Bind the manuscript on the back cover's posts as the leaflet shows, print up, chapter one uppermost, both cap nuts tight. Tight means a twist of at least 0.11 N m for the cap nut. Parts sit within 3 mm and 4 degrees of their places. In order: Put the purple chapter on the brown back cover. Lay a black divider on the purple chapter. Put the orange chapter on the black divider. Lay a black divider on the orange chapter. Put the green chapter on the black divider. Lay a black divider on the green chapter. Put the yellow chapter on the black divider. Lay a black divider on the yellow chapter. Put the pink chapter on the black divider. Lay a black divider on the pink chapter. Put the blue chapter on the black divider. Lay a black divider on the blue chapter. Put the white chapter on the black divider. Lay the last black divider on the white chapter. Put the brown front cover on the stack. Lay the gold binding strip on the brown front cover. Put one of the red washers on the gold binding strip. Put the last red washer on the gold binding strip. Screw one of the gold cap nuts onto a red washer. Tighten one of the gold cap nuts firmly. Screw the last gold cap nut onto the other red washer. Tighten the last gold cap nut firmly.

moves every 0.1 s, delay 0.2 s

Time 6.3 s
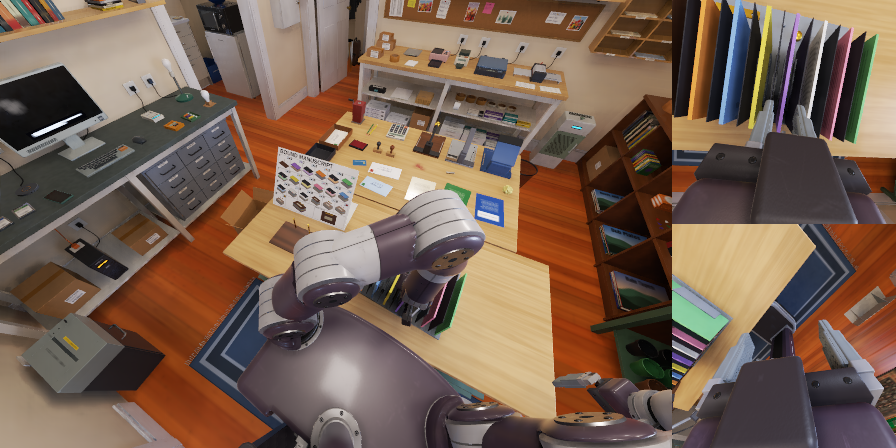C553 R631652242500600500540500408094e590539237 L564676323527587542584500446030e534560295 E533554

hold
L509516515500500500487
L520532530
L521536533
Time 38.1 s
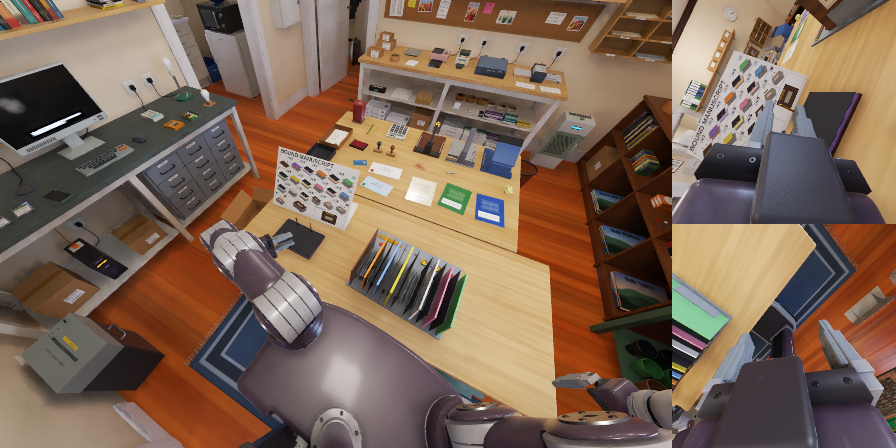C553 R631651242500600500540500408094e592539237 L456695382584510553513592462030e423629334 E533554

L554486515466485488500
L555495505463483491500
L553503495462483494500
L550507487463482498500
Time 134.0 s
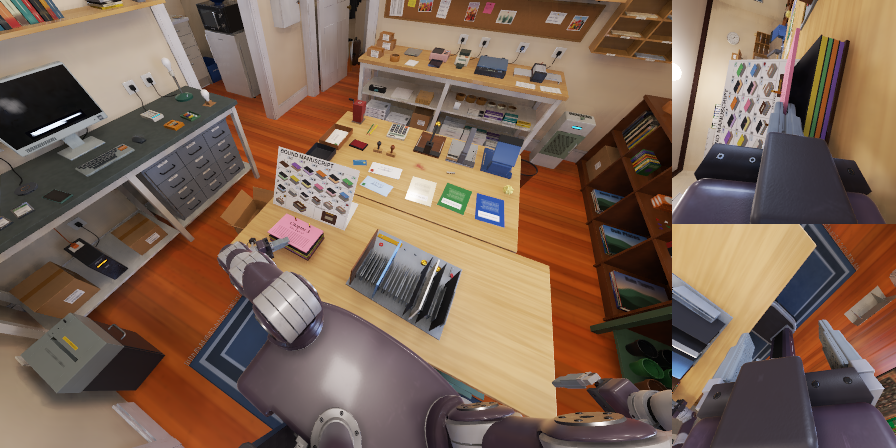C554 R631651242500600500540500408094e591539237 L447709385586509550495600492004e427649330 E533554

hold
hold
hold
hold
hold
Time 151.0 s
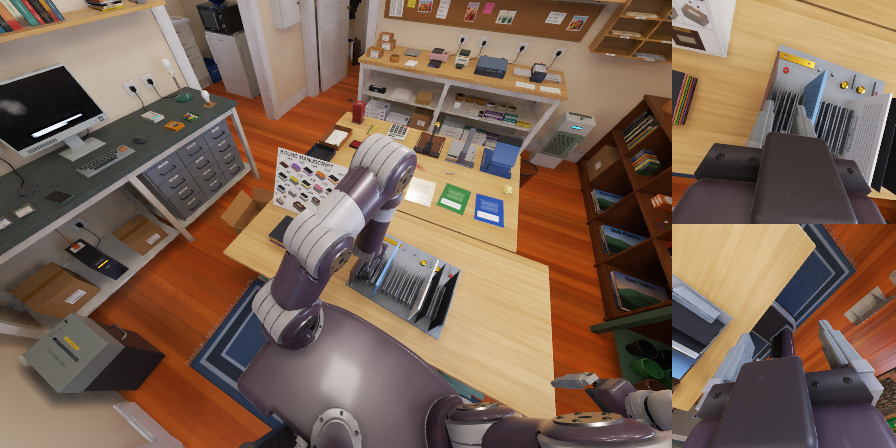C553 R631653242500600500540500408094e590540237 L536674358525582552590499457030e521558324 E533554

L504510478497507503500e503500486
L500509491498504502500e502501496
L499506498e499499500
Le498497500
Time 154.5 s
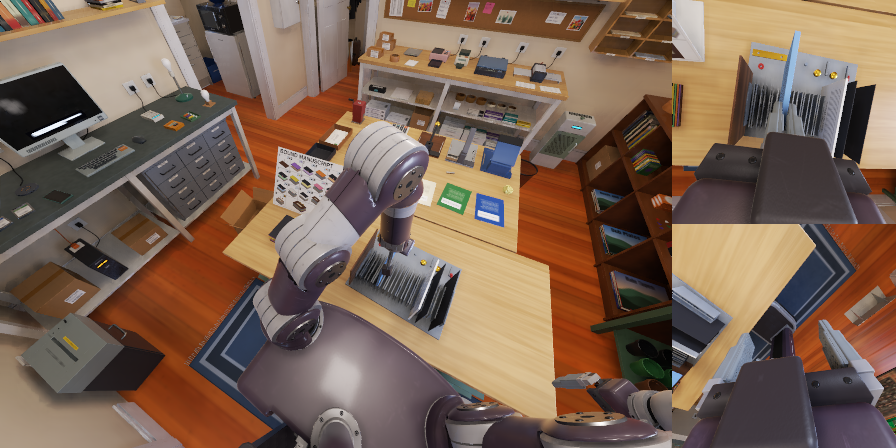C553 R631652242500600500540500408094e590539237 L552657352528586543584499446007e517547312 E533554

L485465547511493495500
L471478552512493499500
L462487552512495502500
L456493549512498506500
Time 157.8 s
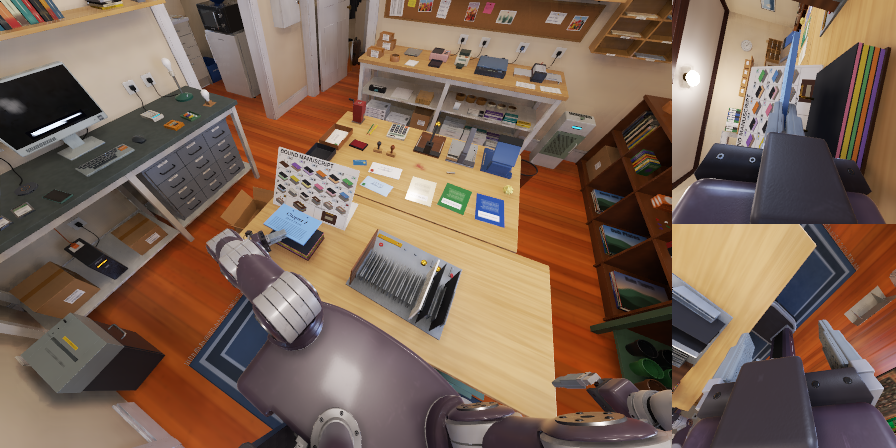C554 R631652242500600500540500408094e591539237 L446694385587500549500600500007e423637333 E533554

hold
hold
L501500499
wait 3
L502511497501499499500
L504521495501498499500
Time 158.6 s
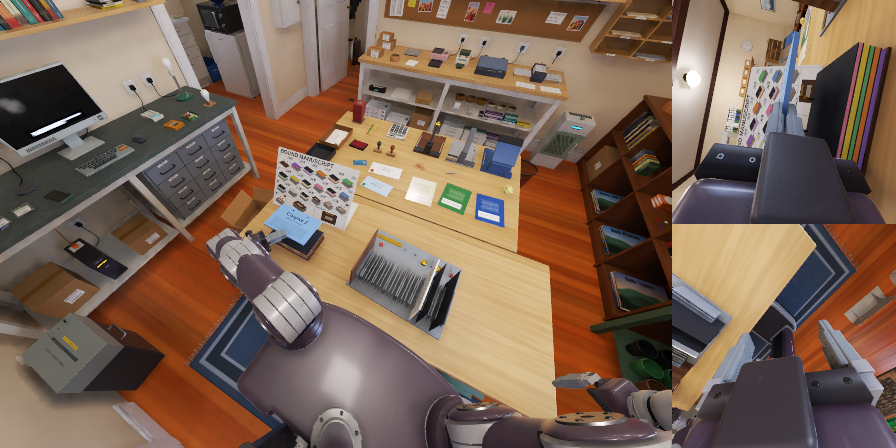C554 R631652242500600500540500408094e591539237 L447694385587500549500600500007e423637333 E533554

L503521497500498500500
L501517499
L500513499
L500510499
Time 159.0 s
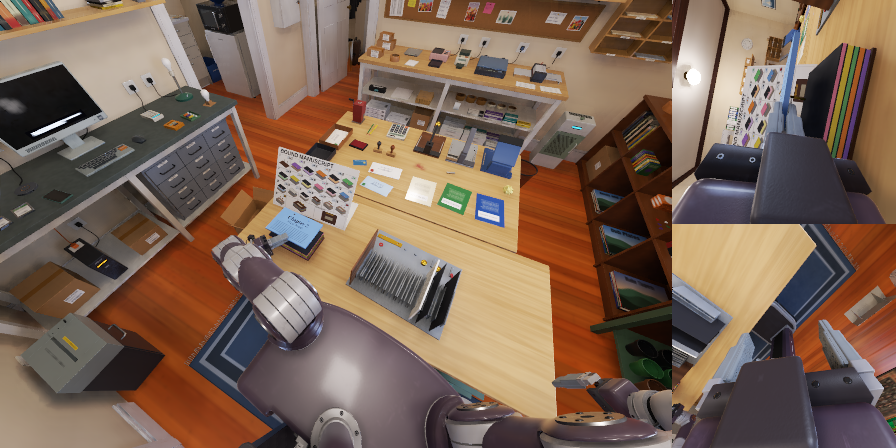C554 R631652242500600500540500408094e591539237 L448700384586500550500600500007e425644331 E533554

L500506499
hold
L500501500
hold
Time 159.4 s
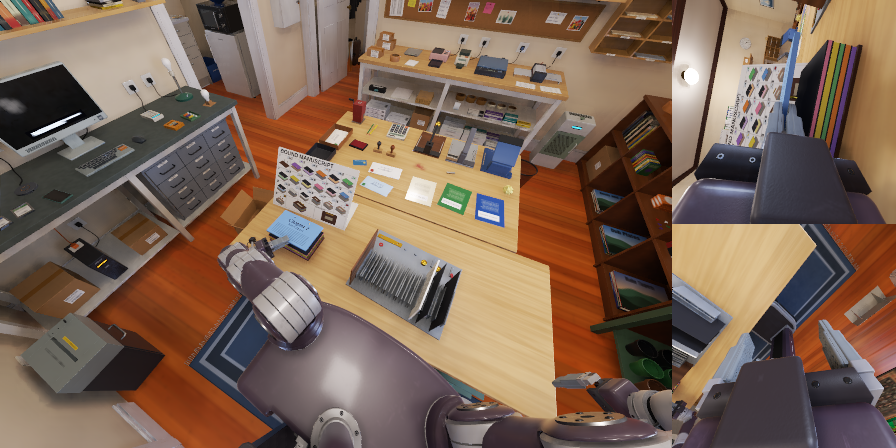C554 R631652242500600500540500408094e591539237 L448704384587500550500600500007e427650329 E533554

hold
hold
L499501500
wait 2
L500505500497500502500
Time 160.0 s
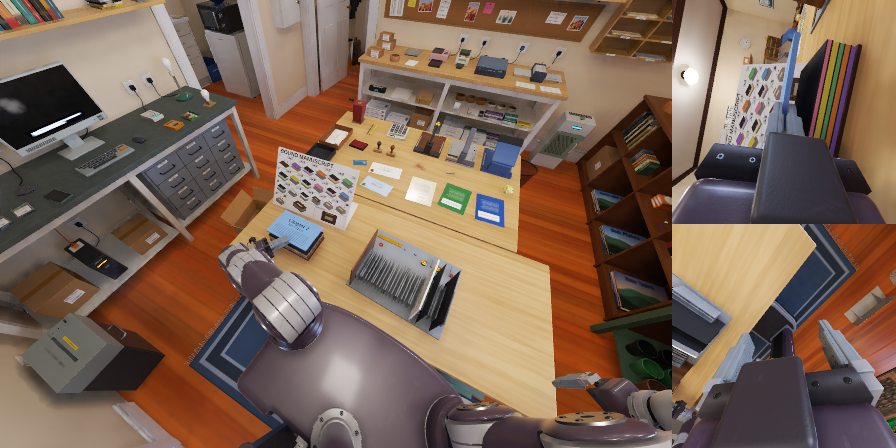C554 R631652242500600500540500408094e591539237 L448704384587500550500600500007e427650329 E533554

L500509500493500504500
L500508500493500504500
L500506500495500504515
L500503500498500502511
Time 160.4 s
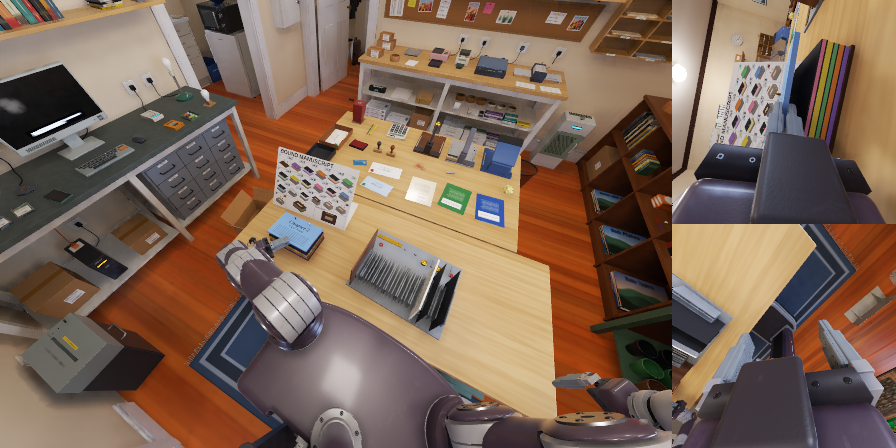C554 R631652242500600500540500408094e591539237 L448707384586507550496600493007e427648330 E533554

hold
hold
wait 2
L494501491
L489501483
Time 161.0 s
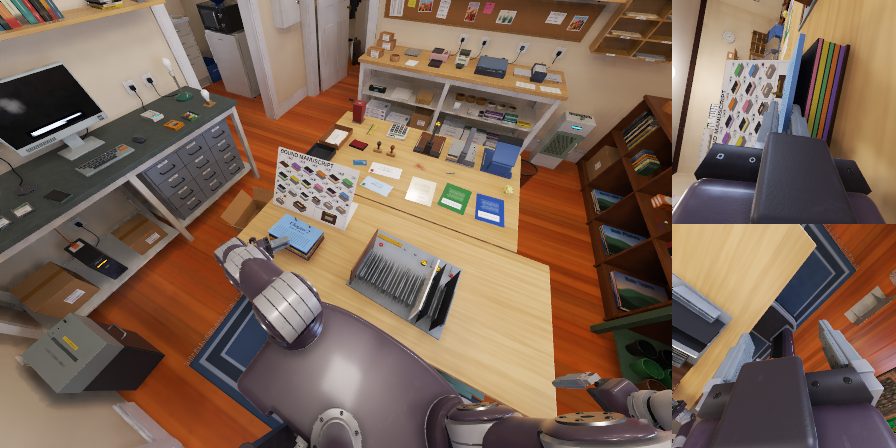C554 R631652242500600500540500408094e591539237 L448707384586510550494599490018e426645331 E533554

L488500481
L490499483500500500512
L494498489499500500500
L498494496499500498500
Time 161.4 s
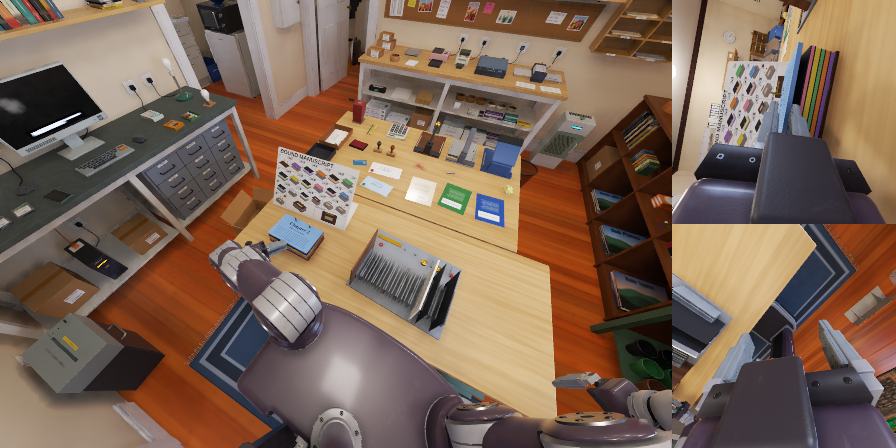C554 R631652242500600500540500408094e591539237 L444707378586510550494599490018e423645328 E533554

L502481500497500496500
L509469504495500494500
L524462513493501493500
L537461522492502492500
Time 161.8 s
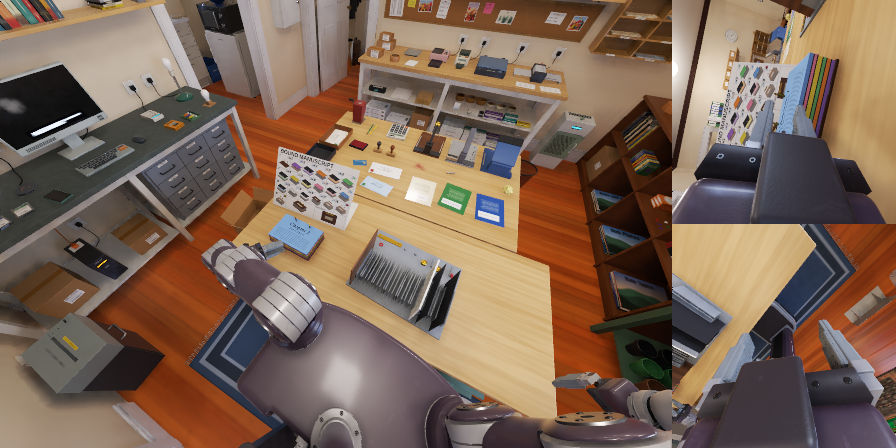C554 R631652242500600500540500408094e591539237 L443703376586509550497599487030e420639327 E533554

L543465531491499493500e519455534
Re498498500 L546472537490495495500e525458535
L547479540487490496500
L547485541485486497500
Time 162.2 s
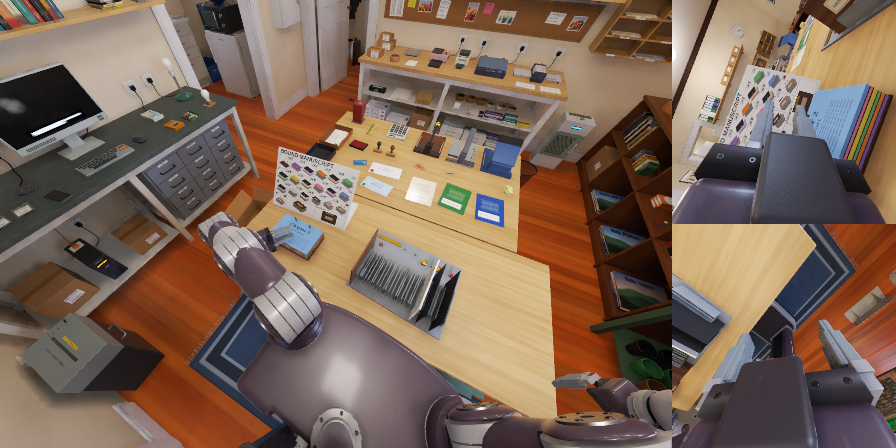C553 R631652242500600500540500408094e592539237 L454688383587506549506597477030e424621339 E533554

L551490538482484498500
L555496530479483499500
L558502520476481501500
L560506510474479503500
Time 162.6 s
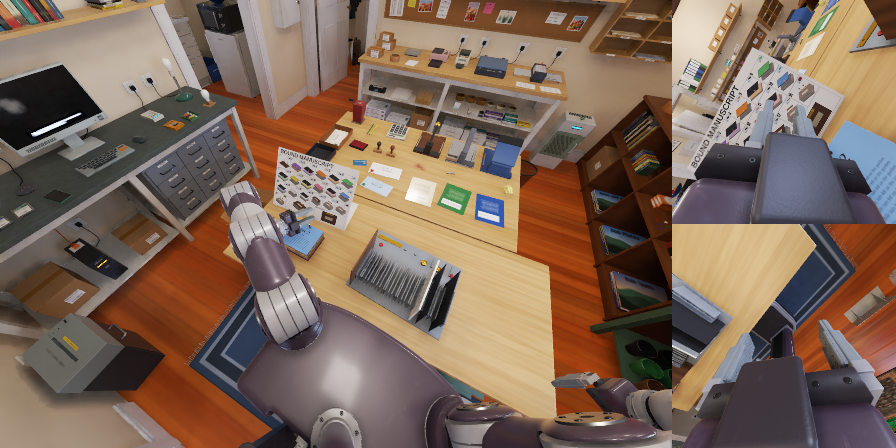C554 R631652242500600500540499408094e591539237 L478679403576515563519588457030e442606353 E533554

L558508497475478504500
L554507487476477505500
L551503479479477505500
L549497474483477504500
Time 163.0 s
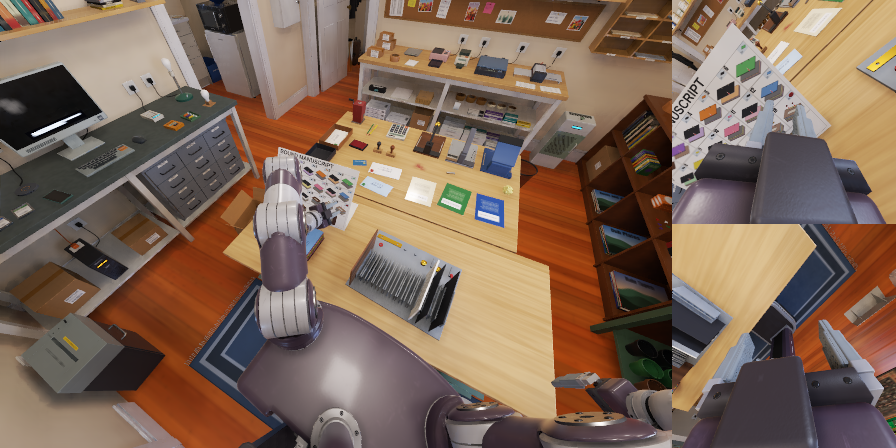C554 R631652242500600500540499408094e591539237 L503681409554541573534569436030e472590358 E533554

L549492470486478501500
L551488466488479497500
L551488463490480494500
L550489459491482492500
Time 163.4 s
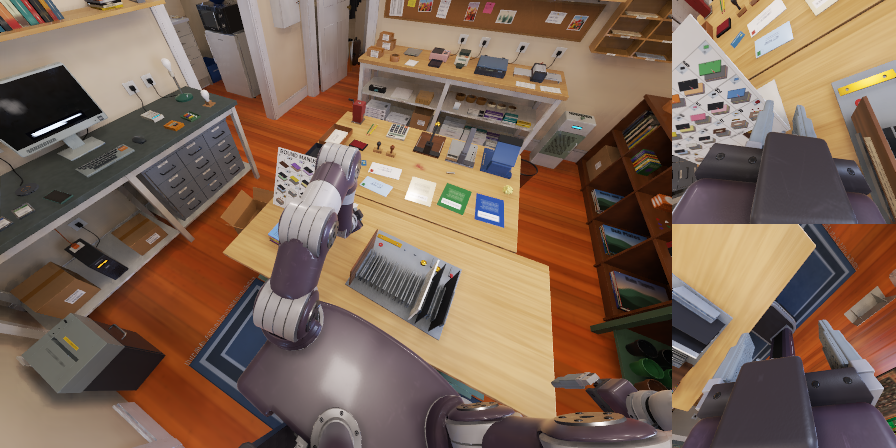C554 R631652242500600500540500408094e590539237 L524680399527563573554552434030e506577348 E533554

L548492455491485491500
L545494452490487490500
L542496448489488490500
L539498445489489490500
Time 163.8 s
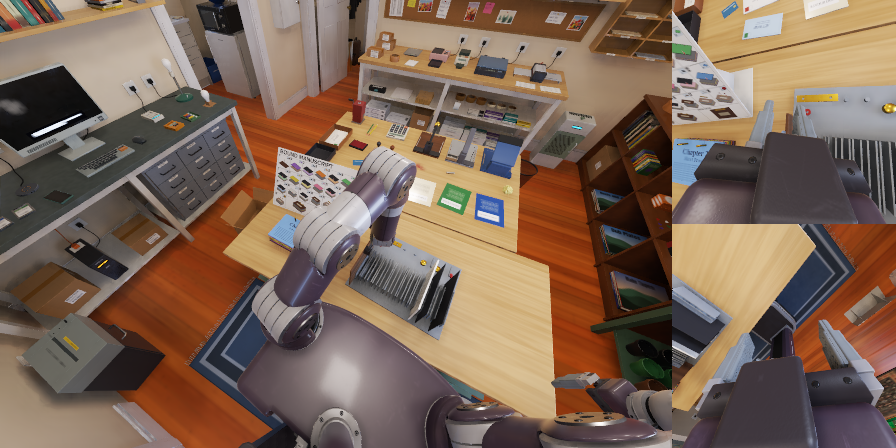C553 R631652242500600500540500408094e590539237 L547675382516571569576537446030e526568329 E533554

L535500443489491490500
L532500440488493491500
L529500439489496492500
L528500437490499493500
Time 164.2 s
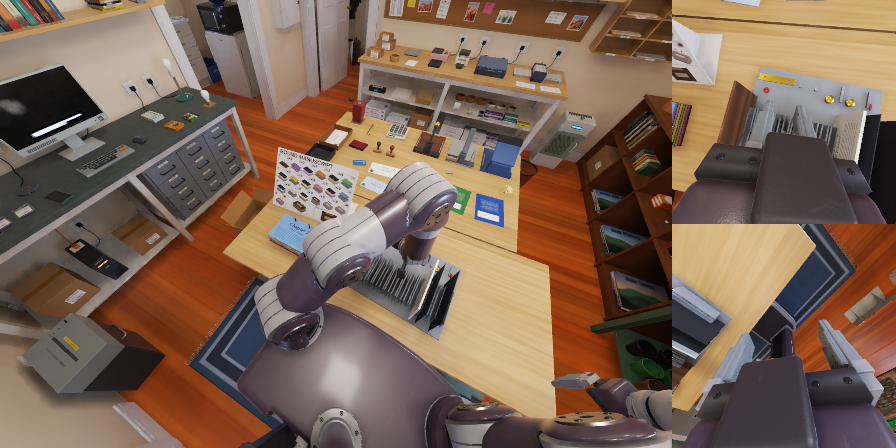C553 R631652242500600500540500408094e590539237 L564673359516578560588516455030e535564312 E533554

L525500436491503495500
L521501437493507497500
L514503446496508499500
L508505457497508500500
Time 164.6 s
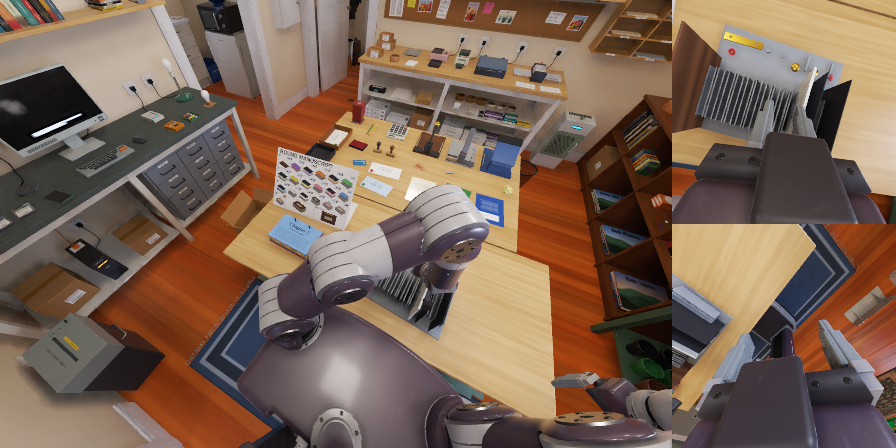C553 R631652242500600500540500408094e590539237 L577672332522584549590502456030e539561297 E533554

L503508473498506501500
L499508488499503501500
L498505496
hold
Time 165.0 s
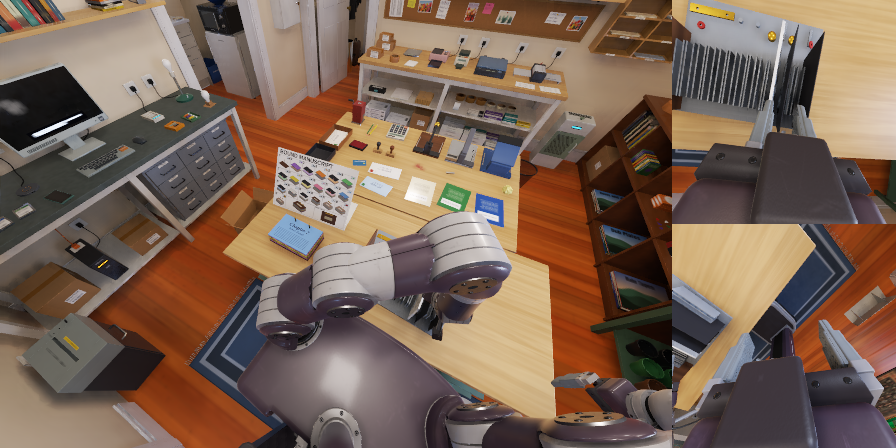C553 R631652243500600500540500408094e590539238 L582674315527586543585500447030e540562287 E533554

hold
hold
hold
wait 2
L497501500
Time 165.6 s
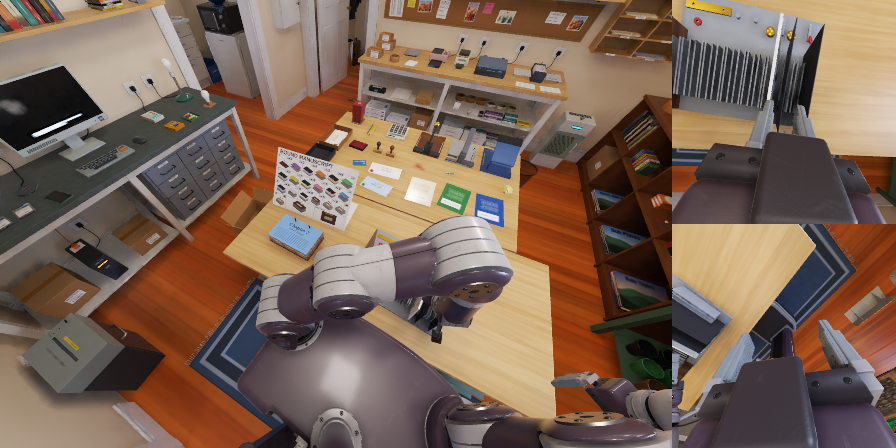C553 R631652242500600500540500408094e590539237 L582675313527586542584500446030e541562286 E533554

hold
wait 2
L509518515500500500482
L518535529
L519539532
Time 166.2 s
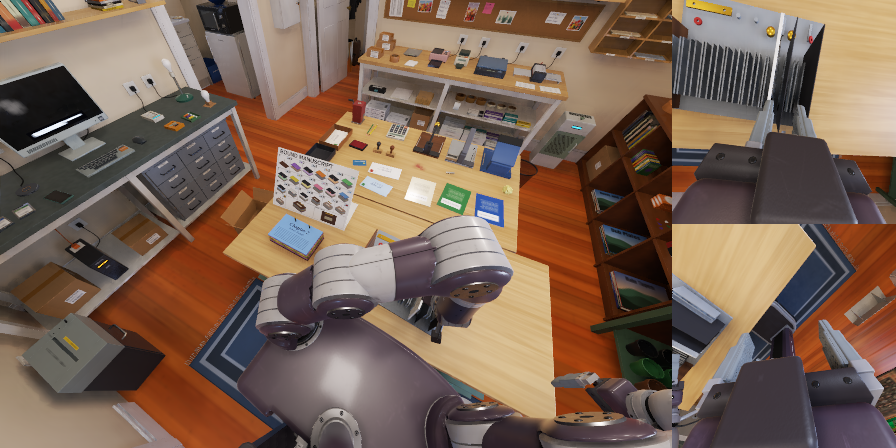C553 R631652242500600500540500408094e590539237 L581675313527586542584500446030e540562286 E533554

L516533527
L509521516
L503510506500501499488
hold
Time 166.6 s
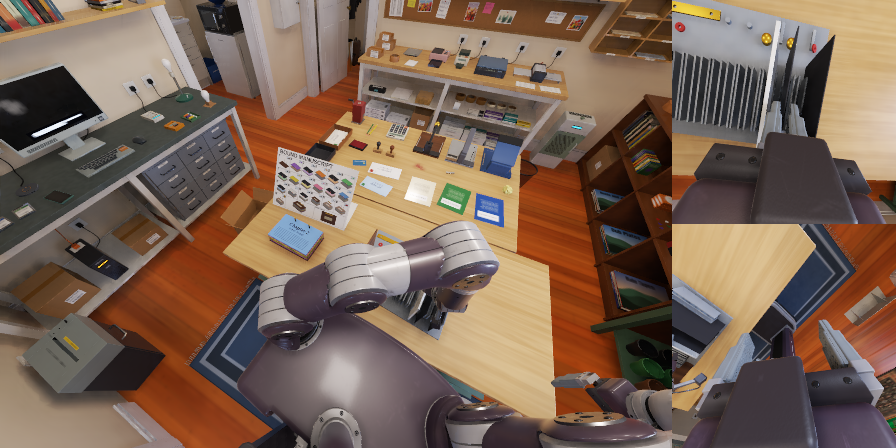C554 R631652242500600500540500408094e590539237 L589690325526587542584501446012e548577295 E533554

hold
hold
hold
L499489500
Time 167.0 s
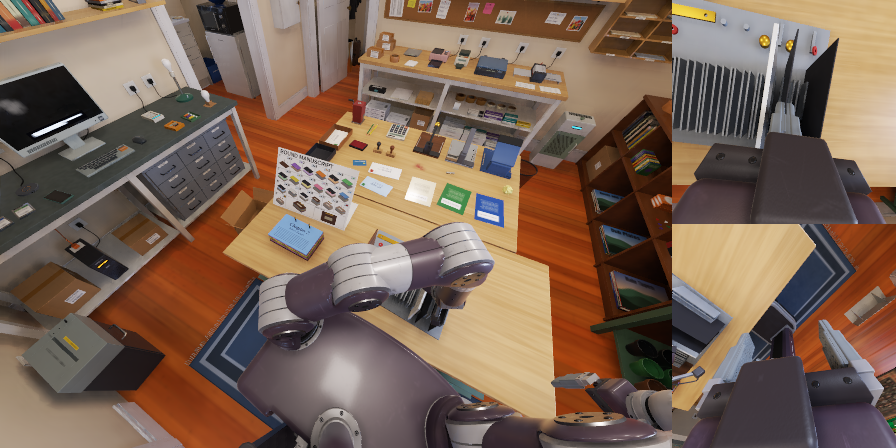C553 R631652242500600500540500408094e591539237 L591692327527587542584500446001e549580296 E533554

L499473500
L500455500
L499443500
L499437500
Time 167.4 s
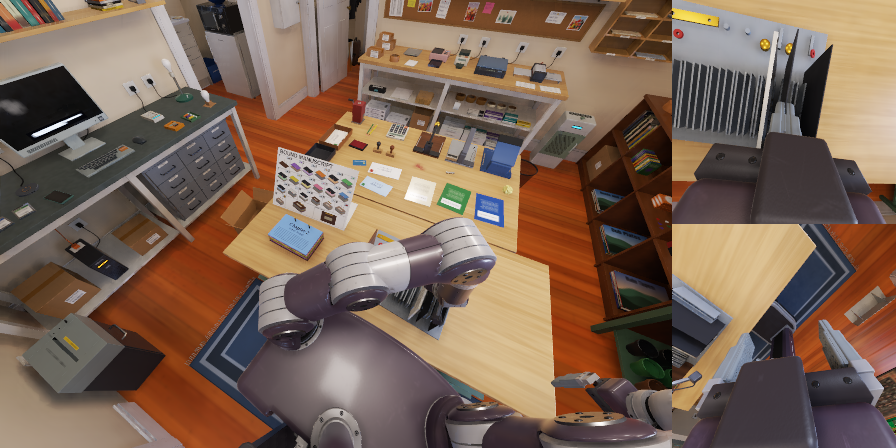C553 R631652242500600500540500408094e590539237 L590686327527587542584501446001e547574296 E533554

L499438501500499499500
L501443511501497497500
L502448525502496494500
L494461541505494495500
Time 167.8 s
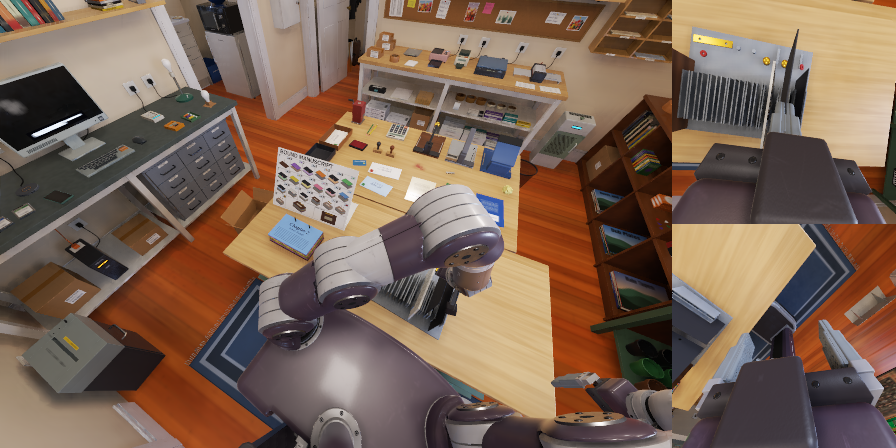C553 R631652242500600500540500408094e590539237 L591660327528586542584499446001e536555294 E533554

L483476553507492498500
L474485557508493501500
L468489557510494504500
L463492555511495506500
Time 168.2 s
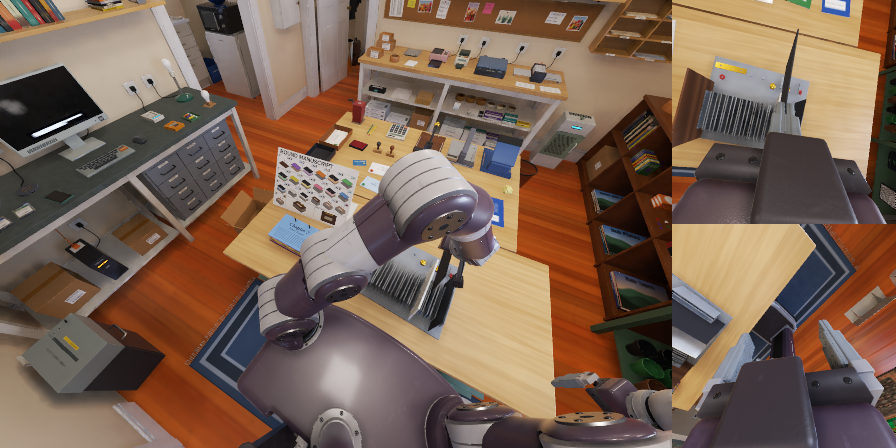C553 R631652242500600500540500408094e590539237 L588642344529581550588497453001e526547299 E533554

L460492553512497508500
L457492551513498510500
L455492549513499511500
L452492548513500513500
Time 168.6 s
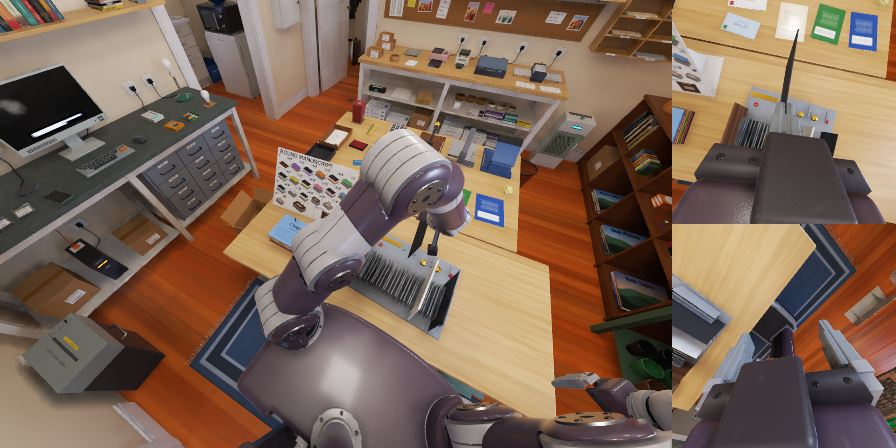C553 R631652242500600500540500408094e590539237 L573638368519575563591512459001e521546307 E533554

L450492545513500514500
L449492543513501514500
L447492540513502515500
L445493538513502516500
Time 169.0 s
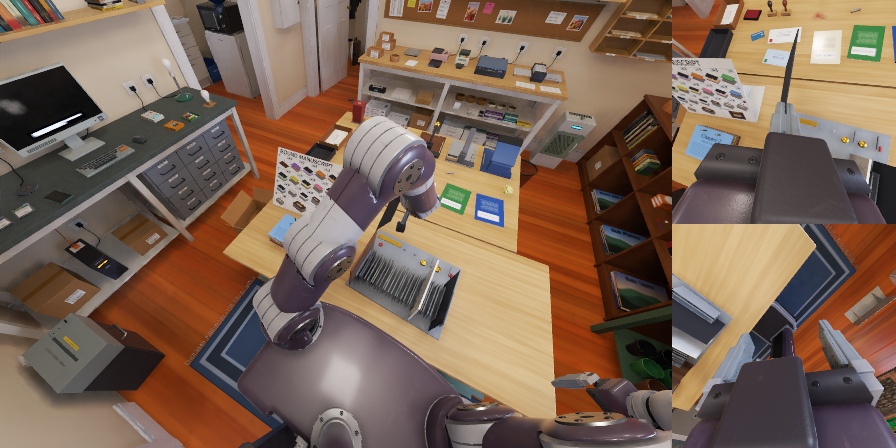C553 R631652242500600500540500408094e590539237 L553634389506564576586536463001e516546315 E533554

L443494536512503516500
L443496534511505517500
L443499531511507518500
L443503529511509518500
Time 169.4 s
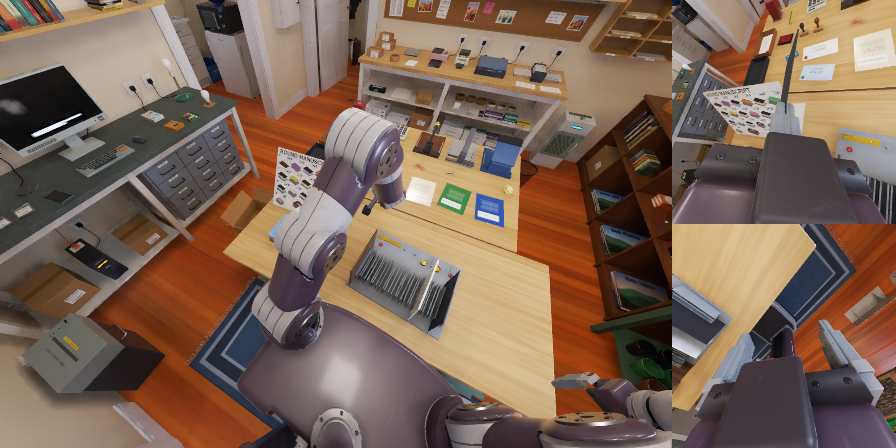C553 R631652242500600500540500408094e591539237 L530631406496550587573561468001e509547324 E533554

Re496498500 L443506527510511517500e469509529
L445511524510514516500
L449516519510517514500
L454520514510519510500
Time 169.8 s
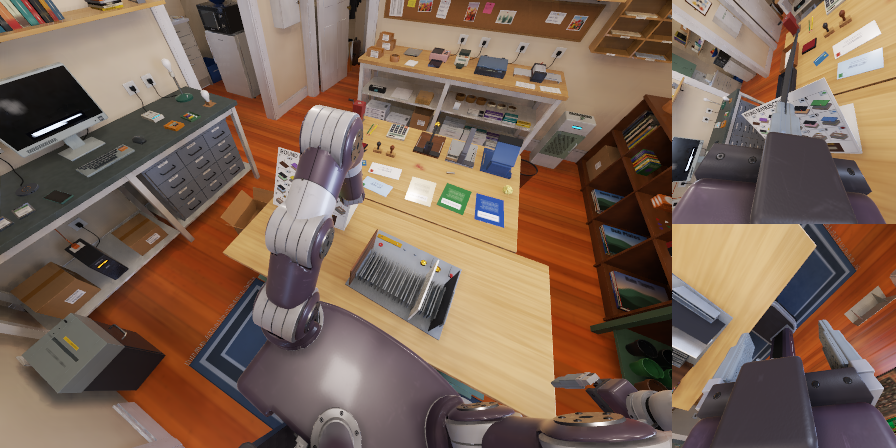C554 R631653242500600500540500408094e590540237 L505632419497535594549582471001e497552335 E533554

L459521509510521507500
L463521502510522504500
L463521494511523501500
L463521484512524500500
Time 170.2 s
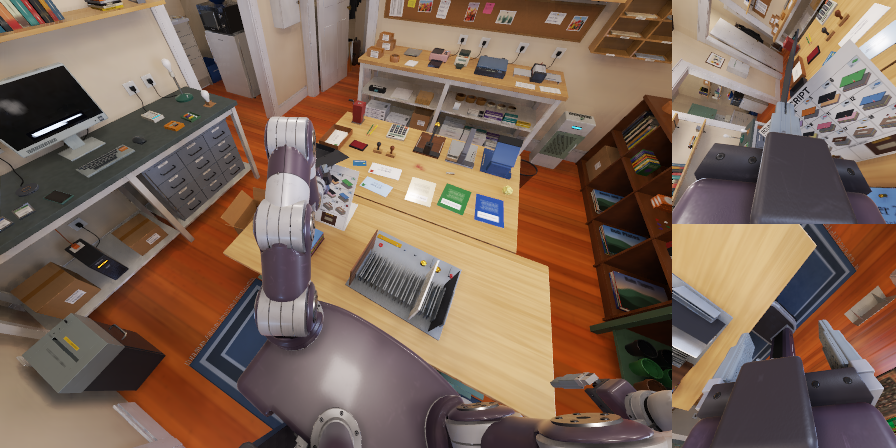C554 R631653242500600500540500408094e591540237 L488639425515524596529592472001e476563348 E533554

L463523474513525499500
L463526464512525498500
L465529456510524498500
L469531451508522499500
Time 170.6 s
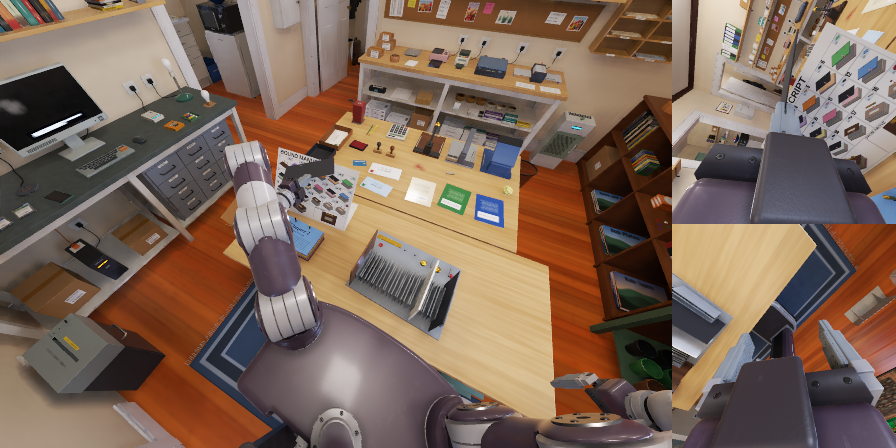C554 R631653242500600500540500408094e591540237 L470649420552507585517597482001e449581351 E533554

L472533451507520500500
L473537454506516501500
L474542459504512501500
L477549467504509503500
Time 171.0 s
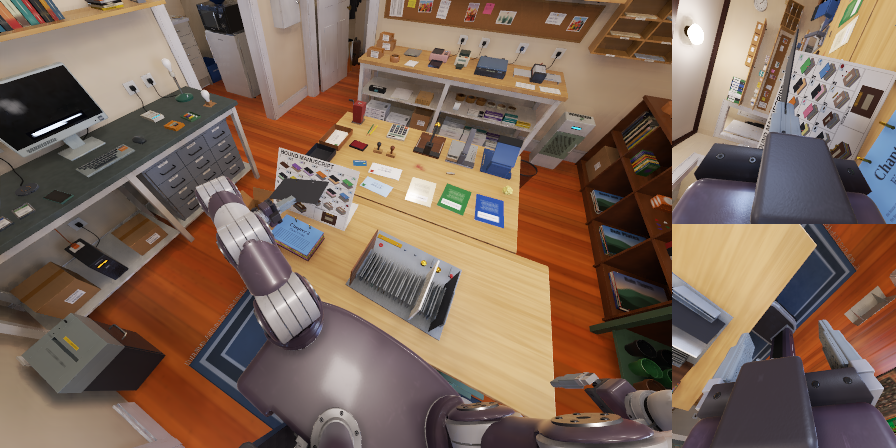C554 R631653242500600500540500408094e591540237 L458660403574498567513598489001e428602344 E533554

Re498498500 L482554476505506505500e488551484
L492550486505504506500
L501541495504503506500
L504528499503502504500
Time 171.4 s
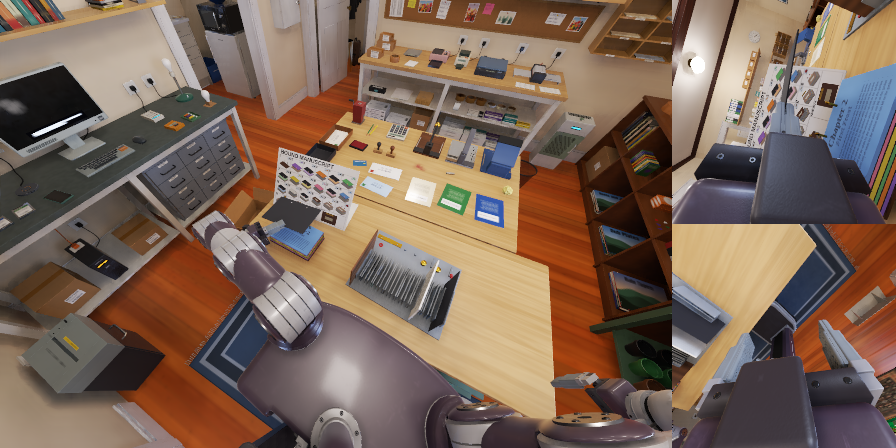C553 R631653242500600500540500408094e592540237 L447679387585496553508599494001e420625336 E533554

L504515500502501503500
L502507500
hold
hold
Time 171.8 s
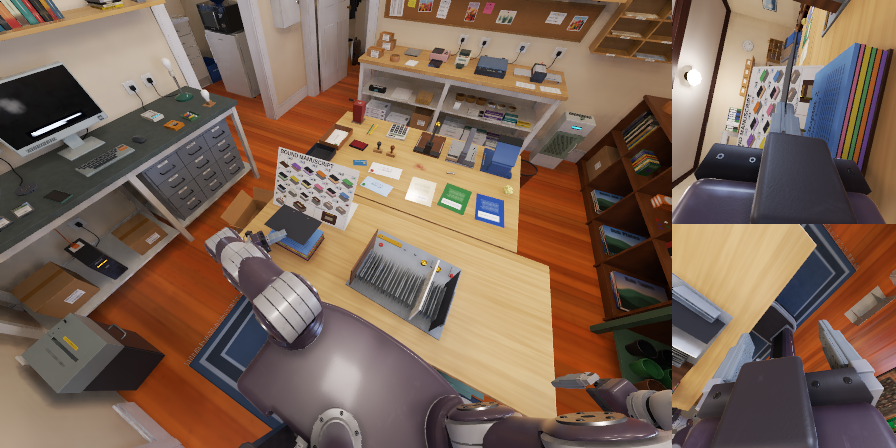C554 R631652242500600500540500408094e591539237 L447694385587500549501600500001e422637334 E533554

hold
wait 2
L502501500
hold
hold
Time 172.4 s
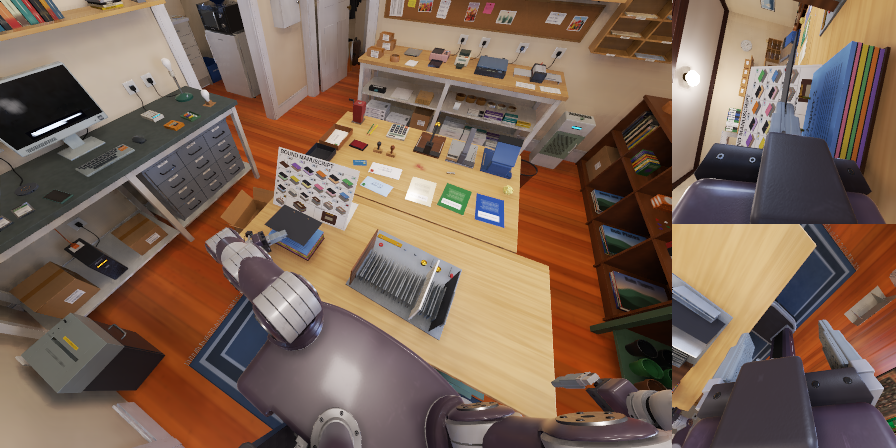C554 R631652242500600500540500408094e592539237 L447694385587500549500600500001e422637334 E533554

hold
L500500499
L499499499
L499499499
hold
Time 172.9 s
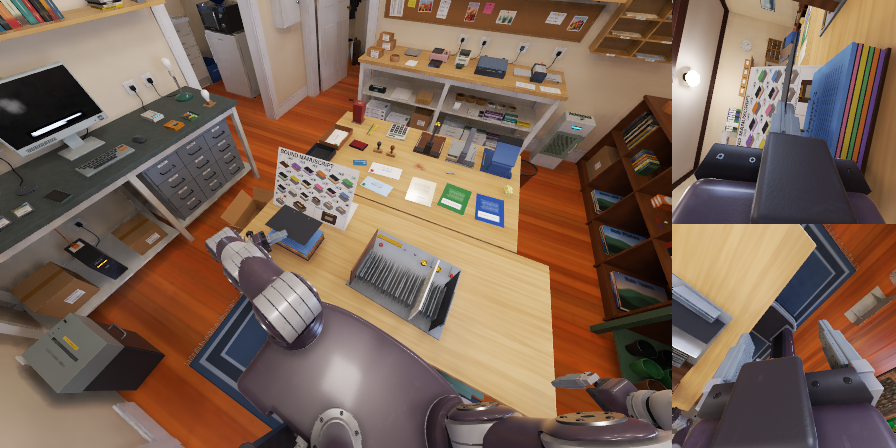C554 R631652242500600500540500408094e592539237 L447694385587500549500600500001e422637334 E533554

hold
L501513499
L501524498501499500500
L501524498
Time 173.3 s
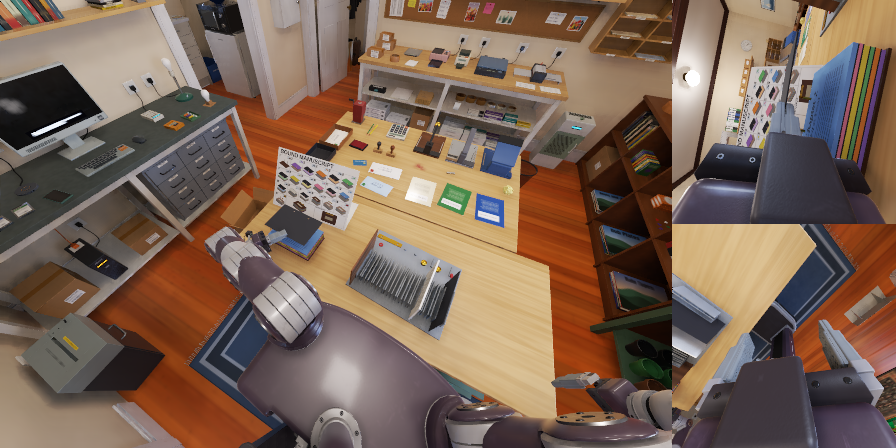C554 R631652242500600500540500408094e592539237 L447694385587500549500600500001e422636334 E533554

L500518499
L500514500
L500512500
hold
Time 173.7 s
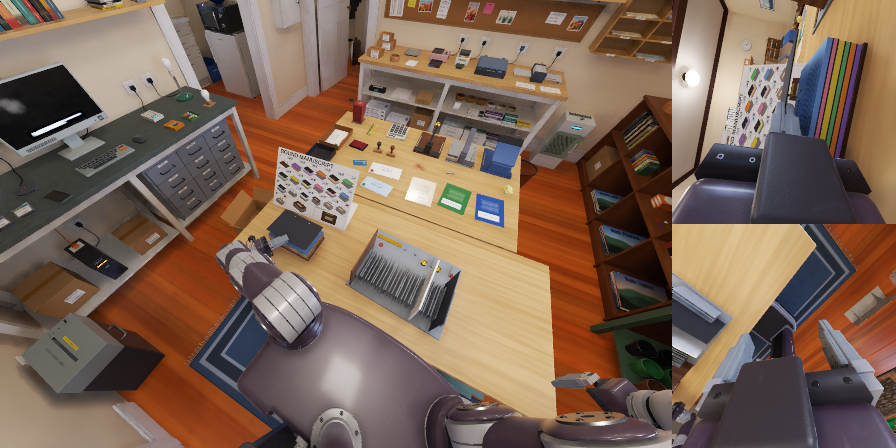C554 R631652242500600500540500408094e592539237 L447703384587500549500600500001e426648330 E533554

L500503500
hold
hold
L500503500496500502500
L500504501492500504500
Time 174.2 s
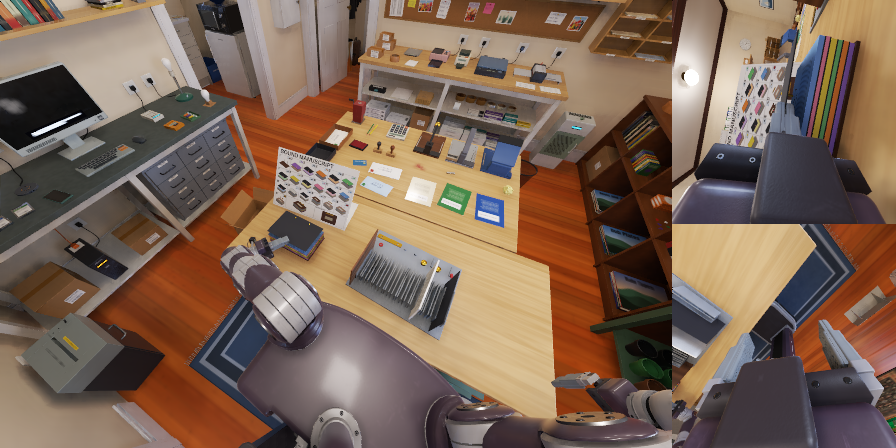C554 R631652242500600500540500408094e591539237 L447705384587500550500600500001e428653328 E533554

L500503500493501504500
L500502500495501504514
L500502500497500502511
hold
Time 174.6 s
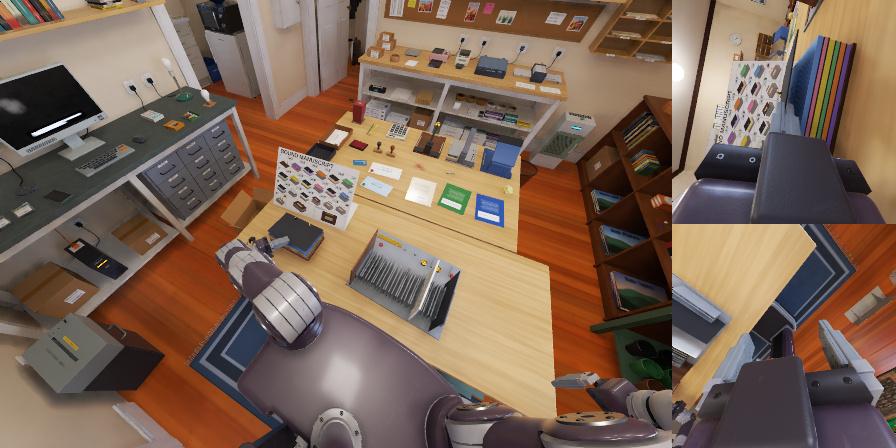C553 R631652242500600500540500408094e592539237 L447706384587508549496600492001e426647331 E533554

hold
hold
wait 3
L494501492
L489501484
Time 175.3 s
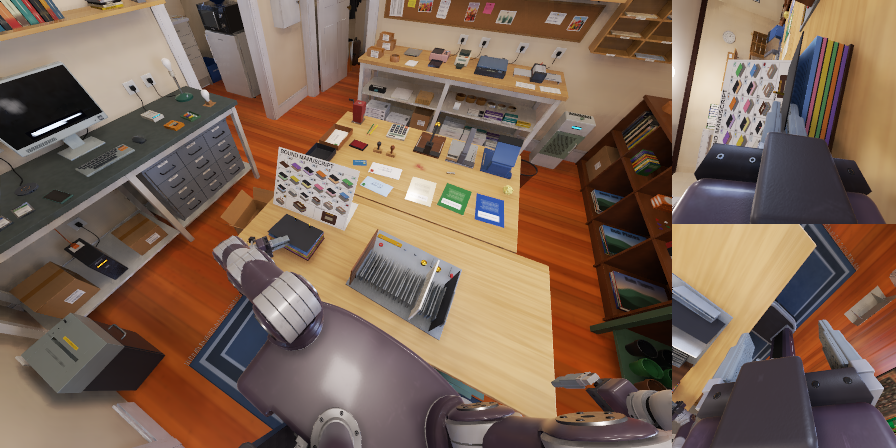C554 R631652242500600500540500408094e592539237 L447707384586510549494599489012e425645332 E533554

L488500481
L490499483500501500518
L494498490500500500500
L498494496499500499500
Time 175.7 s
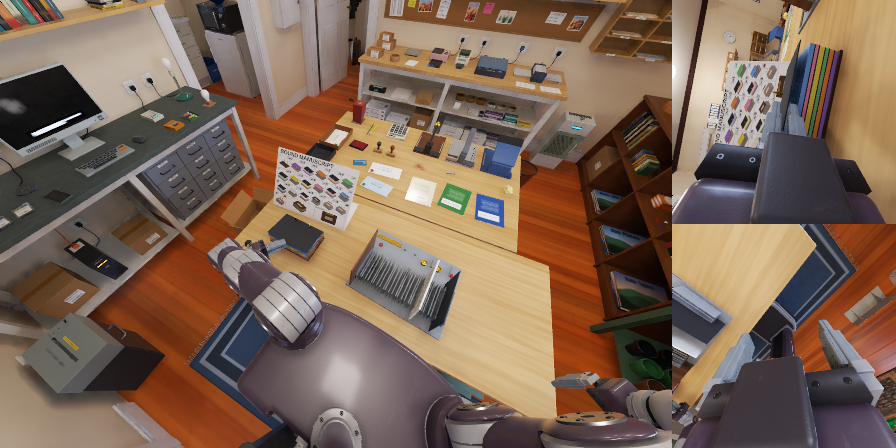C554 R631652242500600500540500408094e591539237 L444706379586510549494599489012e422644329 E533554

L503482499497500496500
L508470502495500493500
L522463510493501492500
L535461519492502492500
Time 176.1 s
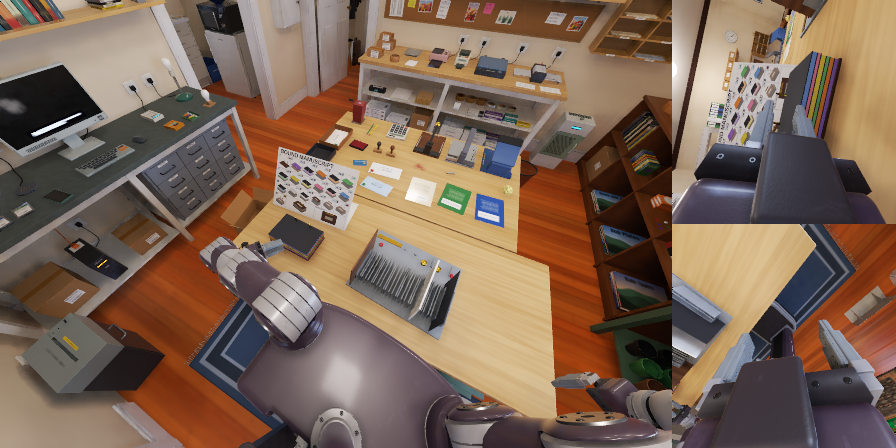C554 R631652242500600500540500408094e592539237 L443702376586509550497599487030e419638328 E533554

L542465528490499493500
L545472533489495494500
L546479536486491494500
L546485538484488495500
